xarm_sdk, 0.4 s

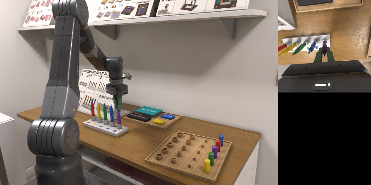R 525 183 144, 0 0 -100, 0 -100 0, 14. Base. Camera -267 -615 529, 74 61 -27, 63 -78 -4
arm.set_servo_cartesian([524.7, 183.1, 143.6, 179.9, 0.1, 0.2])
arm.set_gripper_position(110)
base.move(0.0, 0.0, 0.0)

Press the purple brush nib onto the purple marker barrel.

arm.set_servo_cartesian([523.7, 182.8, 135.9, 180.0, 0.1, 0.2])
arm.set_gripper_position(2)
